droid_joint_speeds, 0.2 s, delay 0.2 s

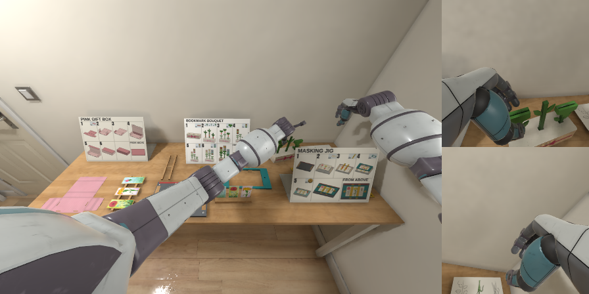R joints 72 35 -49 64 34 -51 27, 992 -358 330, 34 -7 -94, 94 -5 34, 36, tips 21 29 153, 30 86 155, 6 86 154. L joints 57 0 -40 64 1 -68 81, 915 -93 174, 27 -37 -89, -84 -55 -2, 37, tips 21 -29 153, 30 -86 154, 6 -86 154. Torso joints 564. Base. Head 19 42. Camera 113 27 752, 71 24 -66, 33 -95 0

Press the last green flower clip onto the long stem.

[0.00, 0.00, 0.00, -0.02, 0.01, 0.01, -0.01, 0.69, 0.000, 0.000, 0.000, 0.000, 0.000, 0.000, 0.000, 0.000, 0.000, 0.19, 0.07, -0.07, 0.14, 0.19, -0.25, -0.53, 0.69, 0.000, 0.000, 0.000, 0.000, 0.000, 0.000, 0.000, 0.000, 0.000, 0.000, 0.000, 0.000, 0.00, 0.00, 0.00]
